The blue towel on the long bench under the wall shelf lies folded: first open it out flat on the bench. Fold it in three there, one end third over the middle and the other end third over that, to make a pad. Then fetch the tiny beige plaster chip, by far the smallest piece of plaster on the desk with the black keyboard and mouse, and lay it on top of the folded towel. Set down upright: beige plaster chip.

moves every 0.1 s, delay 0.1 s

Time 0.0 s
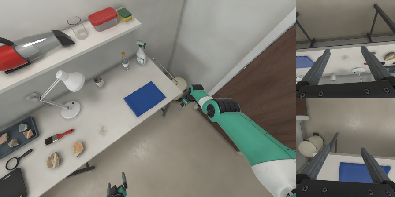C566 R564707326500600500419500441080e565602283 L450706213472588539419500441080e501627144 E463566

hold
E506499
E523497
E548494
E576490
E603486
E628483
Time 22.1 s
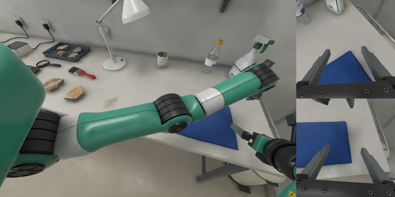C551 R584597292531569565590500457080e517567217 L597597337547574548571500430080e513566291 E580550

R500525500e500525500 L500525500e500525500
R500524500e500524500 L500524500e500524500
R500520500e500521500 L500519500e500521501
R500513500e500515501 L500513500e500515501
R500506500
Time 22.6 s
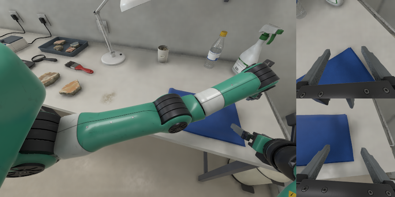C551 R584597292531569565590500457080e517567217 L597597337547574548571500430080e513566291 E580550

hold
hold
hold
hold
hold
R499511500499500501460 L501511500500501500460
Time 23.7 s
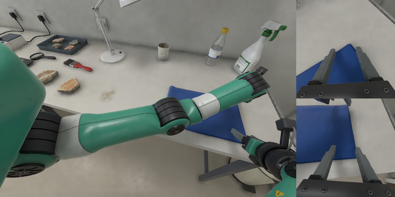C551 R583606292531570564590500456042e517571217 L598606337547575547571500430046e512571291 E580550

R501512500 L500513500
R500506500
R499506499
hold
hold
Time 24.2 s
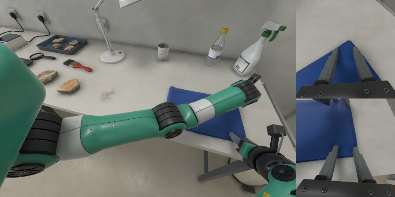C551 R584610292531569565590500457036e516575216 L598610337548574548571499430037e511575291 E580550

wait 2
R497506494497500501500 L496506495498500502500
R496506489496500502500 L495506490497500504500
R494505484495500503500 L494505484496499505500
R493505480494499503500 L493505480495499506500
R493505479494499503500 L492505480495499505500
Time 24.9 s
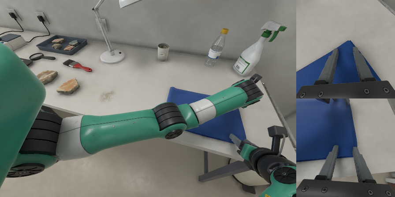C551 R583610290530571563590500457036e516577215 L597610335546576546571499430037e511575290 E580550

R494505481494499502500 L492504483496500505500
R495505487496500502500 L494504488497500504500
R496504492497500501490 L496504493498500503490
R497504497498500501490 L496504497499500502490
R496504498499500501490 L496504499500500501490
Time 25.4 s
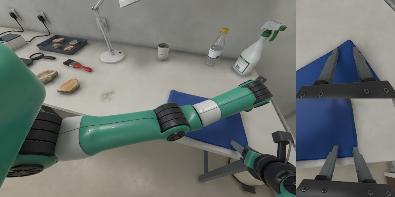C551 R581610284528575559590500457036e516580214 L596610329542580543572499431034e512573288 E580550

R496504499499500501490 L495504501500500501490
R496505499499500501490 L495504502500500501490
R496504499499500501490 L495504502500500501491
R496504500499500501491 L496504502500499501493
R495504500499500501494 L496504502
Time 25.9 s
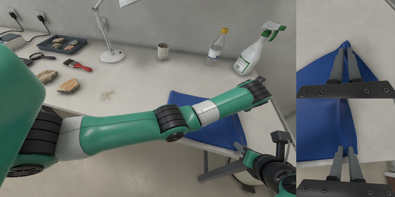C551 R581610284528576559591500458012e516580214 L595610329542580542572499430009e512575288 E580550

L496504502500500502495
R496504500 L495504503
R496503500499500501495 L495503502500500501500
R495496500 L494496501
R493487499499499501500 L492487500500499501500
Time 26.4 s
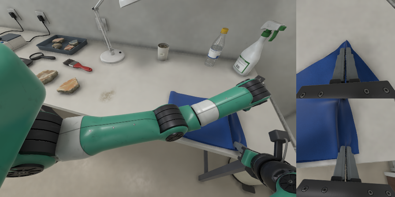C551 R580610285528576559591500457002e515581214 L594610330542580542572499430002e512575289 E580550

R490476500499498500500 L489476501500498501500
R487469502500497500500 L486469503500497500500
R484471505500496500500 L482471505500497500500
R481477505 L480477506
R486487504 L486487505500498501500
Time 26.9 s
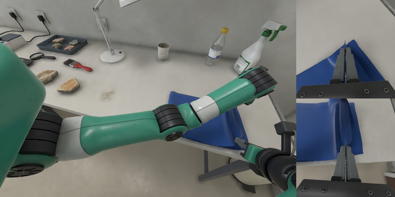C551 R575600285526576560592500460002e515578216 L589600330541580543574499432002e512575289 E580550

R493495502500499500500
L499498501
hold
hold
hold
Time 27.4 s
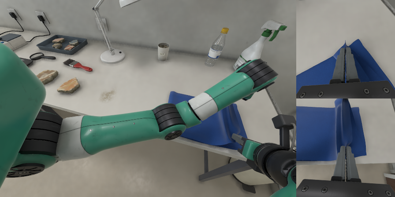C551 R571597287525576560593500462002e515578217 L586597331539581544575500433002e511576290 E580550

B496502500
B489505500
B481509500
B474513500
B467517500
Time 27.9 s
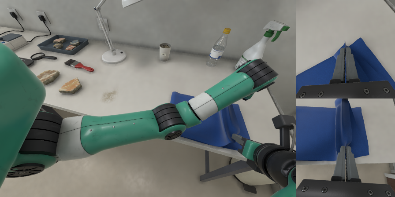C551 R571597287524576560593500462002e515578217 L586597331539581544575500434002e511576290 E580550

B460520499
B453523499
B448525499
B444527499
B441529499
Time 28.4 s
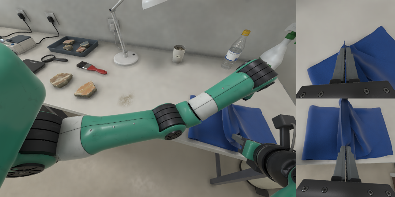C551 R571597287524576560593500462002e515578217 L586597331539581544575500434002e511576290 E580550

B438531499
B436531499
B435532499
R500500499 B435532499
B436531499
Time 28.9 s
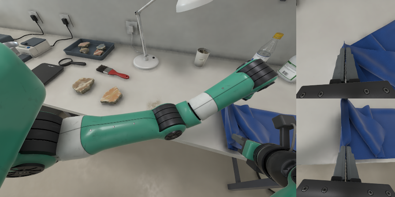C551 R571597287524576560593500462002e515578217 L586597331539581544575500433002e511576290 E580550

B438530499
B441529499
B445527499
B450524499
B456521499
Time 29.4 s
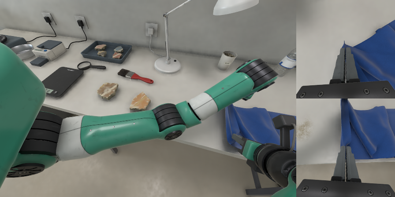C551 R571597287524576560593500462002e515578217 L586597331539581544575500433002e512576290 E580550

B462519499
B469516499
B476512500
B483508500
B491504500
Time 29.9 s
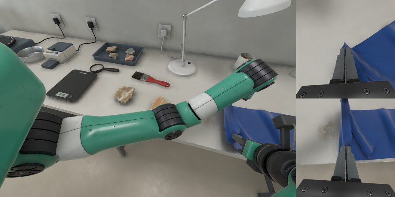C551 R571597287524576560593500462002e515578217 L586597331539581544575500433002e512576290 E580550

hold
hold
hold
hold
R494509502500499500500 L493509502500499500500
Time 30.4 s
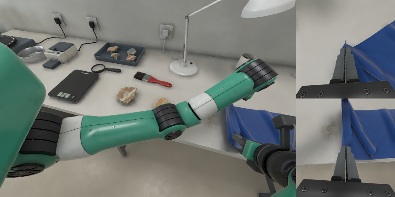C551 R571597287525576560593500462002e515578217 L586597331539581544575500433002e511576290 E580550

R489518504500498500500 L488519505499497501500
R484528506498496500500 L483528507498495501500
R482530506497495501500 L481530508497494502500
R485526506496495501500 L484526507497495502500
R489519504497496501518 L488519505497495503518
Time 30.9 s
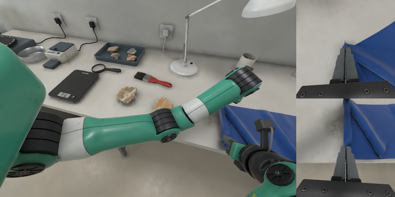C551 R567606289522577560594500466002e512585217 L580606333536582544578500437002e509584291 E580550

R493510502 L493510503
R495506501499499501500 L495505501
R496501501 L495501501
R496500501 L495500501499499500500
R494500501498498501500 L494500502498498501500
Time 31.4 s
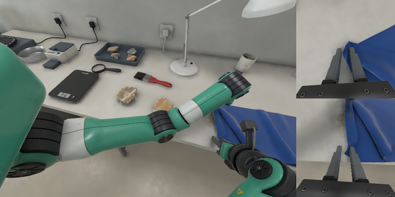C551 R563611290519579559595500470020e510587218 L576611335532584543581500441020e507587292 E580550

R492500502498497501500 L493500502497496502500
R490500503497496501500 L491500503497494503500
R490498503498497500514 L490499503497494502514
R492489502 L492490502
R497479501500499500500 L496478501
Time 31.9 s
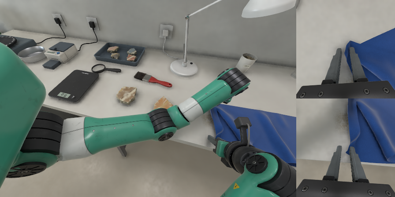C551 R559610291516581557596500474020e510586220 L573611336527587542584500446020e507586293 E580550

R504469499500500500500 L504469499
R510466497 L510466497500501501500
R514470496500502500500 L514470496
R514478496500503500500 L514477496500502500500
R509488497 L509488497
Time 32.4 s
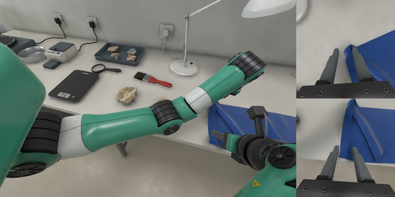C551 R561598290516581557596500474034e512576221 L575598335526587541584500446034e511575294 E580550

L504495498
hold
R500500500
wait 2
B502494500
B508484500
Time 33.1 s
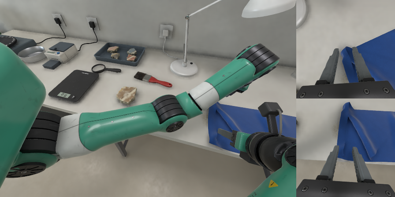C551 R564595289517581556596500471034e513573221 L577595335527587541584500445034e511570293 E580550

B514471501
L503500497 B520461501
B524452501
B528446501
B529443501
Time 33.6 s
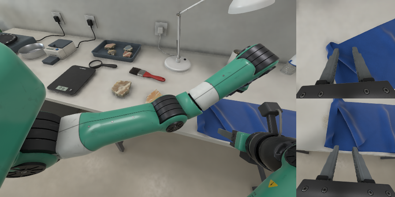C551 R564595289517581556596500471034e513573220 L577595335527587541584500445034e512570293 E580550

B529442501
B528444501
B526449502
B522457501
B517466501
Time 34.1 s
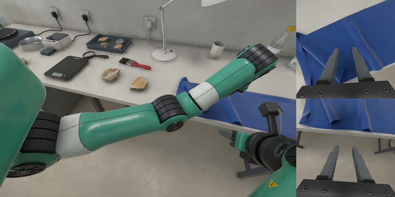C551 R564595289517581556596499471034e513573221 L577595335527587541584500445034e511570294 E580550

B512477500
B506489500
hold
hold
hold
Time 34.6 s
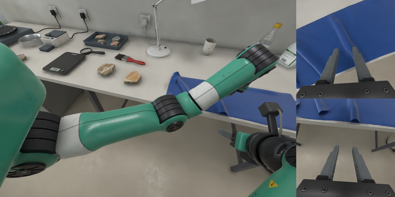C551 R564595289517581556596500472034e513573221 L577595335527587541584500445034e511570294 E580550

hold
hold
hold
hold
L493502508501499500503
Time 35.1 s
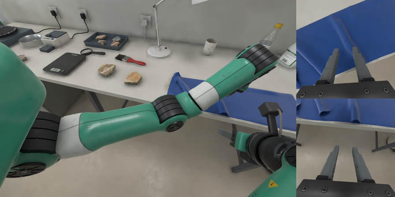C551 R564595289517581556596500471034e513573220 L577595335527587541584500445034e511570293 E580550

L485505517502498499500
L475512528503496499500
L471520531503495499500
L475529527501494500500
L482535519498493501500
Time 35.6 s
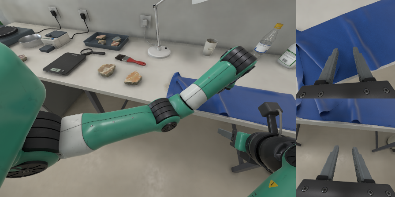C551 R564595289517581556596500472034e513573220 L570599343527585545586500449037e508579297 E580550

L491533510496493502500
L497525504496494502500
L500514500
L500505500499499501485
hold
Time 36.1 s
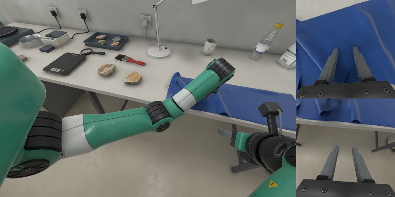C551 R564595289517581556596500471034e513573220 L565611349521588544590500457037e505585300 E580550

L498503500499500500490
L497503500500500500490
L496503501500500500490
L497503500500500501490
L497503500500500501490
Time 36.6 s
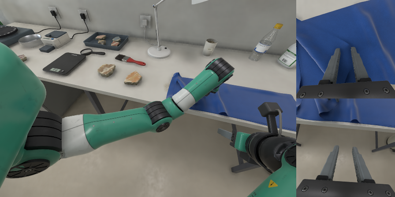C551 R564595289517581556596500471034e513573220 L564611349521588543590500457027e505586300 E580550

L497503500500500501493
L497503500500500501492
L497503501499500501493
L497502501499500501495
L496495501500500500500
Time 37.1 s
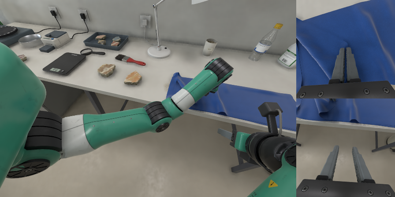C551 R564595289517581556596500471034e513573220 L564611349521588544590500457005e504586300 E580550

L497487501
L499476503500499500500
L503469506500498500500
L505470510500498501500
L507476512500498501500
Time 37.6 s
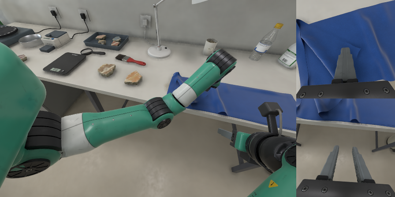C551 R564595289517581556596500471034e513573221 L563604350520588544591500458000e506581302 E580550

L505486509
hold
L500499500
hold
hold
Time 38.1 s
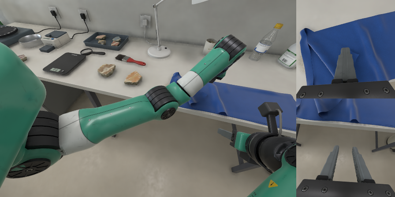C551 R564595289517581556596500471034e513573221 L565597354519588544592501460000e507571304 E580550

L501507494502503499538
L500516489503505498500
L499527486502505499500
L498533489
L500530494498499501500
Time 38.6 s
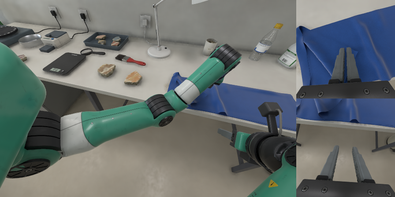C551 R564595289517581556596500471034e513573221 L565602350522586545590500456012e506580301 E580550

L500524497497497501500
L500513499
L500506500499499500489
L499504500
L498504500500500501490
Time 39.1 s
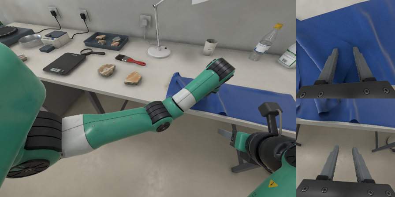C551 R564595289517581556596500471034e513573220 L565611349521588543591500458037e505585300 E580550

L496504501500500501490
L495504501500500501490
L495504502499500501490
L495504501499500501490
L496504501499500501491
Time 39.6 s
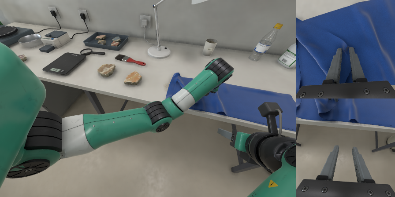C551 R564595289517581556596500471034e513573220 L564611349521588544590500457018e504586300 E580550

L496504501500500501491
L497504500500500501491
L498504500500500501495
hold
hold
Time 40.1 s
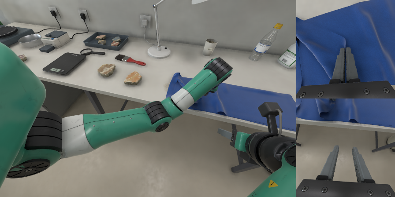C551 R564595289517581556596500471034e513573220 L564611349521588544590500457002e504586300 E580550

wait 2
L497495501501501500500
L497485502503502499500
L498473507505503498500
L500466513506503497500
L500467519506503497500
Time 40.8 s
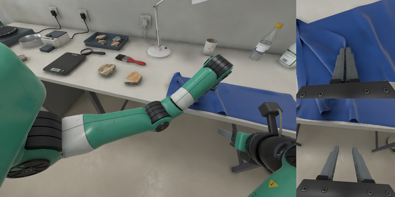C551 R564595289517581556596500471034e513573221 L563606350523586546589500455002e505586301 E580550

L500473521505502498500
L500484514
hold
L500499501
hold
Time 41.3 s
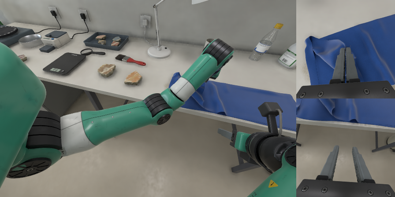C551 R564595289517581556596500471034e513573220 L563596357527582550588500453002e505580304 E580550

hold
hold
hold
B500501500
B499508500
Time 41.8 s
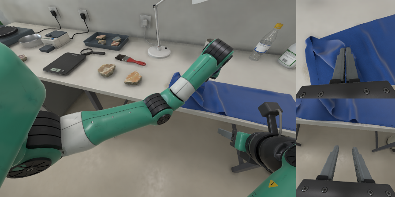C551 R564595289517581556596500471034e513573221 L563596357527582550588500453002e505581304 E580550

B497520500
B495535501
B493547502
B492556502
B492561501
